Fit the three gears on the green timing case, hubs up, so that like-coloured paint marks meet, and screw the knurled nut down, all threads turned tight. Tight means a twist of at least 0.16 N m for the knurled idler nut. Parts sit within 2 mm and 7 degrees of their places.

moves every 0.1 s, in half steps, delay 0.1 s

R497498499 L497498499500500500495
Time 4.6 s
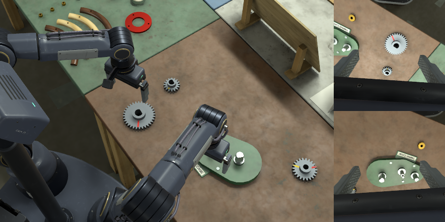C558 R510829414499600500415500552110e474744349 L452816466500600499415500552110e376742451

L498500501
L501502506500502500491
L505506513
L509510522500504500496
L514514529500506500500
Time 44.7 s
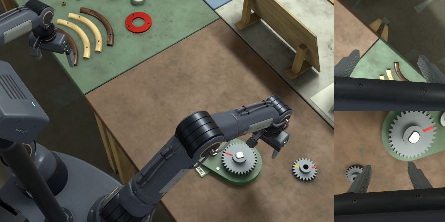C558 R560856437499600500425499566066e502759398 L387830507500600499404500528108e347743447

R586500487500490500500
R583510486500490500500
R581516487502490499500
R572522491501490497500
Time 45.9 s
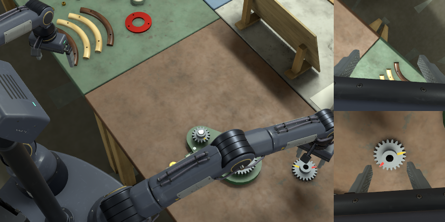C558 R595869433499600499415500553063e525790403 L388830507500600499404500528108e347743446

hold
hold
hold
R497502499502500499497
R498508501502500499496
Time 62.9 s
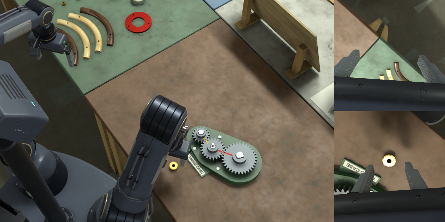C558 R484877437499600500404499529056e481748402 L387830507500600499404500528108e347742447

R499502498500500500497
R502508499500498500496
R502514499
R502516499
R499522498
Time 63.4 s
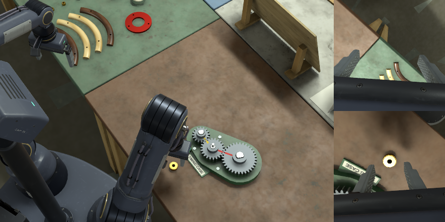C558 R484878438499600500404499528052e482749404 L387830507500600499404500528108e347742447

R500526500500500500496
R500528500
R502526499
R501524497501500497500
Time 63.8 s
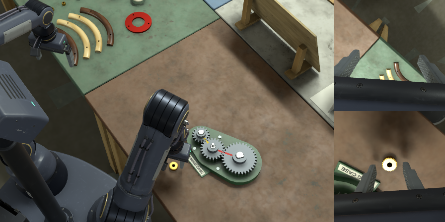C558 R484884438499600499404499528048e483752410 L387830507500600499404500528108e347742447

R499522498
R499516498
R499510498500500500497
R500504500500500500497
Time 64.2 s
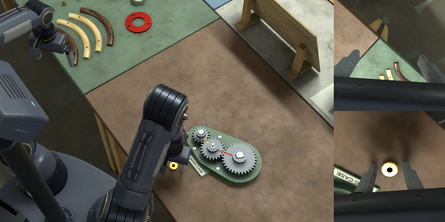C558 R484888438500600500404500528048e482755415 L387830507500600499404500528108e347742447

R499500498500500500497
hold
R499498498500500500460
R499500498500500500460
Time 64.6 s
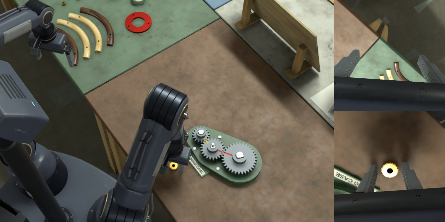C558 R484889438500600500404500528045e482755415 L387830507500600499404500528108e347742447

R499500498500500500469
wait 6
R501498497
R501494497
R500490500
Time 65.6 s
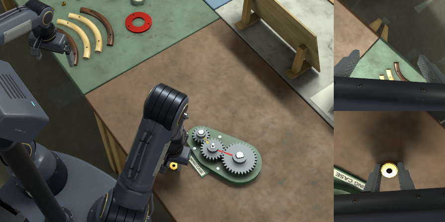C558 R484889438500600499404500528029e483755415 L387830507500600499404500528108e347742447

R498484501
R500480500
R501476497
R502474499500492500500
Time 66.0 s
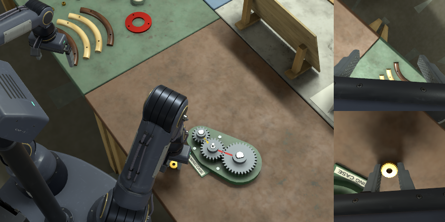C558 R485886438500600499404500528029e482753413 L387830507500600499404500528108e347742447

R502472499500484500500
R504468500500476500500
R505464502500474500500
R510460502500470500500
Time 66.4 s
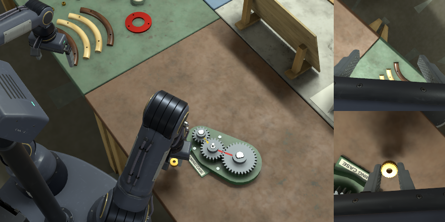C558 R485881438500600499402500518029e483750406 L387830507500600499404500528108e347742447

R510460502500470500500
R512458503501468502500
R515458505500466500500
R519460505500466500500
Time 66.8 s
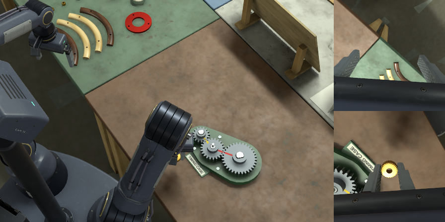C558 R487872439500600499400500496029e485748397 L387830507500600499404500528108e347742447

R522460506500466500500
R527462506500464500500
R529466507500464500500
R531468511500462500500
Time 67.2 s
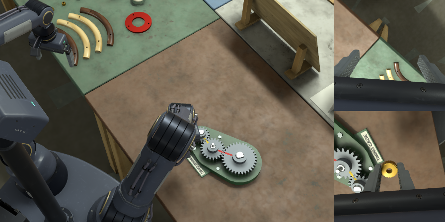C558 R492864440500600499404500471029e486746389 L387830507500600499404500528108e347742447

R533470512500464500500
R537476510502464499500
R539482510502464499500
R540486511500464500500
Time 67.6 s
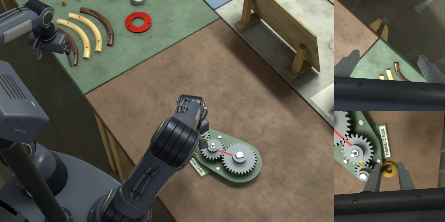C558 R499858443500600499415499447029e488747386 L387830507500600499404500528108e347742447

R540490513500466500500
R538496512500468500500
R536500509500468500500
R534504509502470499500
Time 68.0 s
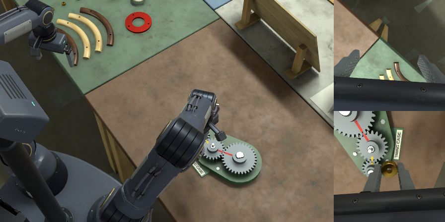C558 R507857446500600499431499428029e491748387 L387830507500600499404500528108e347742447

R532508508502472499500
R527512506501474497500
R524516505499476498500
R519518505500478500500
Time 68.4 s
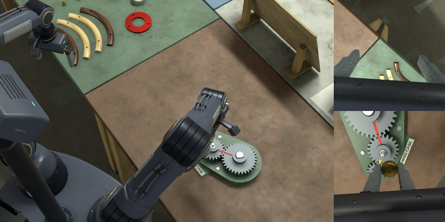C558 R514858448500600500447500415029e495751389 L388830507500600499404500528108e347742447

R515516505500482500500
R510514502502486499500
R505512502502488499500
R502510499500492500500
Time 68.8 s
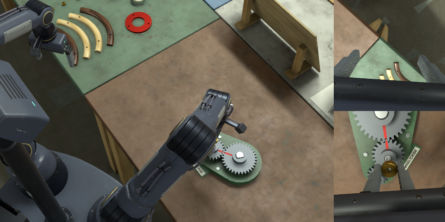C558 R517862449500600500459500409029e498753391 L388830507500600499404500528108e347742447

R500506500500494500500
hold
hold
R499498498
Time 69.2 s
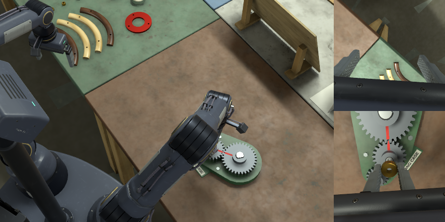C558 R518864449500600500463500407029e499754392 L388830507500600499404500528108e347742447

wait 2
R499502498
R497506499
R497510499
R497510499
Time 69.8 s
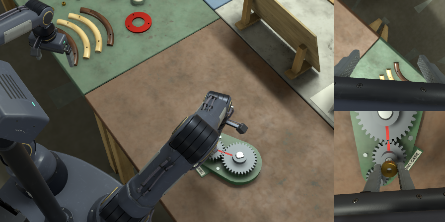C558 R517865449500600500463500407029e499754392 L387830507500600499404500528108e347742447

R497510499
R500508500
R500508500498500501500
hold
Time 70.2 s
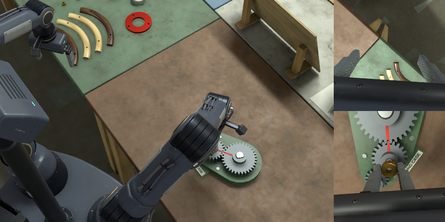C558 R517867449500600500463500407029e500755394 L387830507500600499404500528108e347742447

R499502498
R499500498
R499502498
R497502499
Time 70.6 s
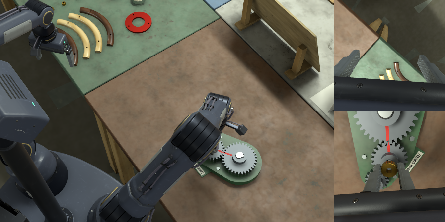C558 R517868449500600499463499407029e500756395 L387830507500600499404500528108e347742447

R497502499
R499502498
R499502498
R499502498
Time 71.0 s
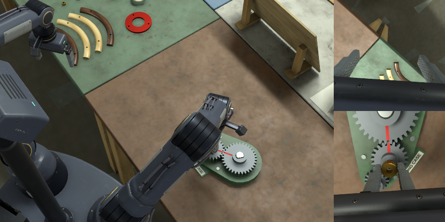C558 R517869449500600499463499407029e501756395 L387830507500600499404500528108e347742447

hold
R499502498
R499502498
R499502498
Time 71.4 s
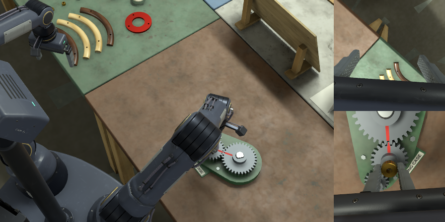C558 R517869449500600499463499407029e501756395 L387830507500600499404500528108e347742447

R499502498
R499502498
R499502498
R499502498
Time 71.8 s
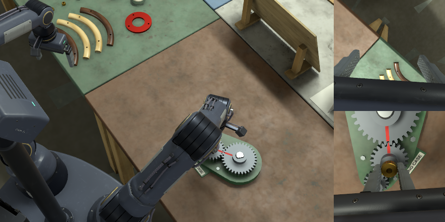C558 R517870449500600499463499407029e501757396 L387830507500600499404500528108e347742447

hold
R500502500
R498502501
R499502498
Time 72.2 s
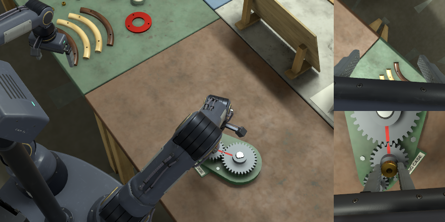C558 R517871449500600499463499407029e501757396 L387830507500600499404500528108e347742447

R499498498
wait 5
R500498500500502500500
R500500500502514499500
R500502500502528499500
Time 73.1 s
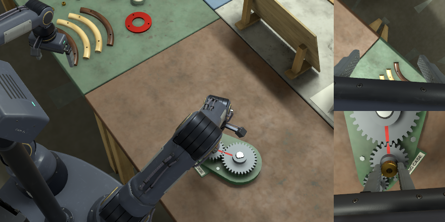C558 R517871449500600499462499407029e501757396 L387830507500600499404500528108e347742447

R500502500500544500500
R500502500500558500500
R499502498499570498500
R499502498499580498500
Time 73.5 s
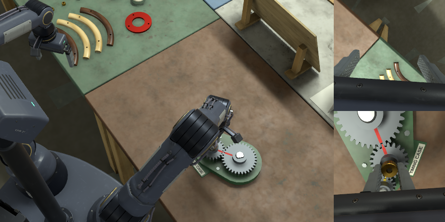C558 R517871449499600499433499426029e500757398 L387830507500600499404500528108e348742447

R499502498500582500500
R499500498502584499500
R499500498500586500500
R499502498500584500500
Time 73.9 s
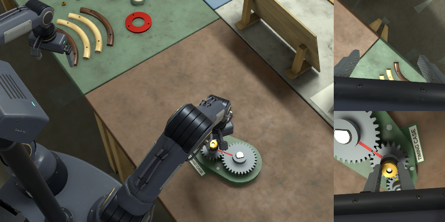C558 R517871449499600499403499475029e496755400 L387830507500600499404500528108e348742447

R499502498499584498500
R499502498500584500500
R497502499500584500500
R497500499499582498500
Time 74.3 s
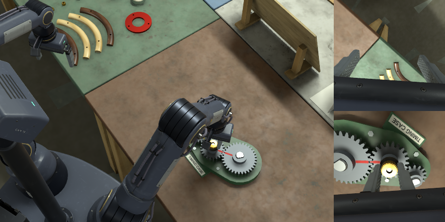C558 R518871449499600500406499534029e492754403 L387830507500600499404500528108e347742447

R497502499500584500500
R497500499500584500500
R497502499500584500500
R497502499500584500500
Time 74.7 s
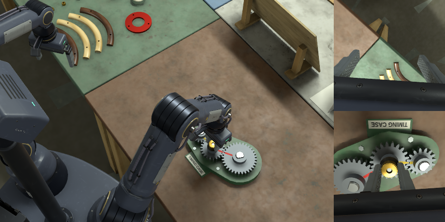C558 R518871449499600500442499581029e488753407 L388830507500600499404500528108e347742447

R497500499500584500500
R497500499500584500500
R497502499500584500500
R497502499500584500500
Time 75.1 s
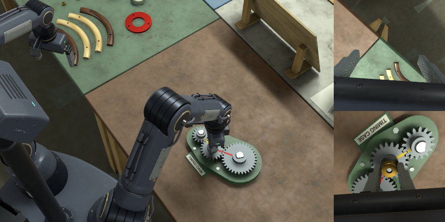C558 R518871449499600501498499600029e483753411 L388830507500600499404500528108e347742447

R497500499500584500500
R497500499500584500500
R497502499500582500500
R497502499500580500500
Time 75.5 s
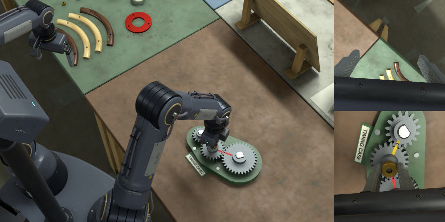C558 R517871449500600501554499584029e478754416 L387830507500600499404500528108e347742447

R498500501500576500500
R498500501500566500500
R498502501500552500500
R498502501500536500500
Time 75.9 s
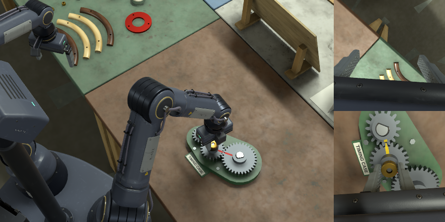C558 R517871449500600501589499546029e473755420 L387830507500600499404500528108e347742447

R498502501500520500500
hold
hold
R498502501500498500507
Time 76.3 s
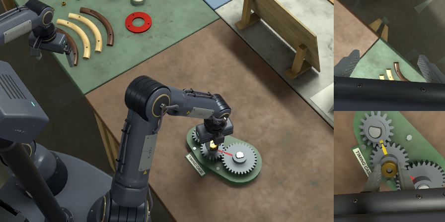C558 R517871449500600501594499534029e472755422 L387830507500600499404500528108e348742447

hold
hold
hold
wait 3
R498502501500506500500
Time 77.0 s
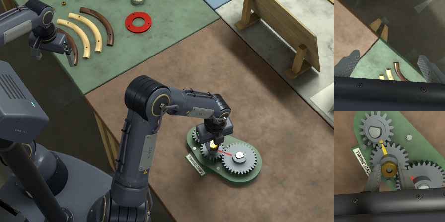C558 R517871449501600500594499534029e471756422 L387830507500600499404500528108e348742447

R498502501500518500500
R498502501501528502500
R498502501501530502500
R498502501500530500500
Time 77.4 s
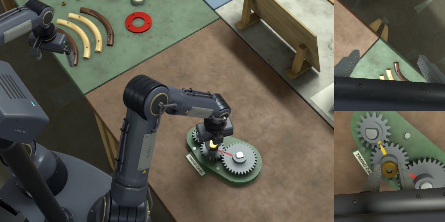C558 R517871449500600500597500522029e470756423 L387830507500600499404500528108e348742447

R498500501502530499500
R498500501502532499500
R498502501500532500500
R498502501500532500500
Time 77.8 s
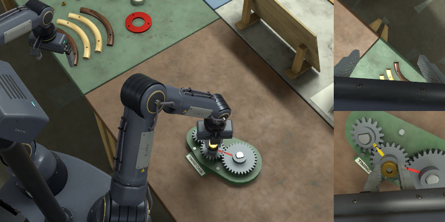C558 R517871449500600500600500500029e468757425 L387830507500600499404500528108e347742447

R498502501500532500500
R498502501502532499500
R498502501502530499500
R498502501500530500500
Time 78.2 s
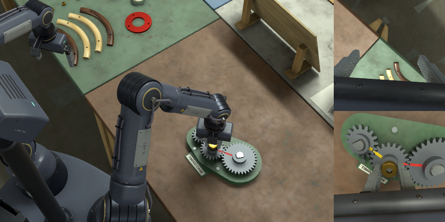C558 R517871449500600500597500476029e466758427 L387830507500600499404500528108e347742447

R498502501500532500500
R498502501500532500500
R498502501500532500500
R498502501500530500500
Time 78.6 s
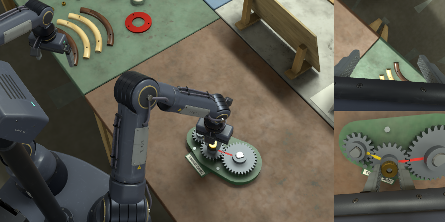C558 R517871449501600500589499455029e464760429 L387830507500600499404500528108e347742447

R498502501502530499500
R498502501502526499500
hold
hold
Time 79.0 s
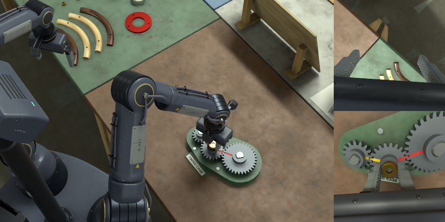C558 R517871449501600500577499437029e461761431 L387830507500600499404500528108e347742447

hold
R499498498500500500516
hold
hold
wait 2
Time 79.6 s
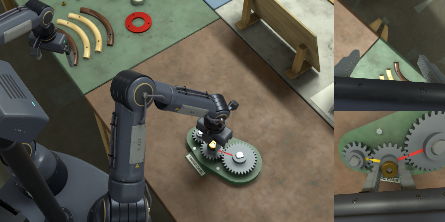C558 R517871449501600500576499435039e461761431 L387830507500600499404500528108e347742447

hold
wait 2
R501500497500474500500
R501500497500426500500
R499500498500390500500
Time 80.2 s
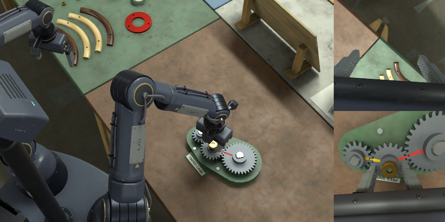C558 R517871449501600500580499441045e462761431 L387830507500600499404500528108e347742447

R499500498500376500500
R501498497501376502500
R501498497501372502500
R499498498500376500500
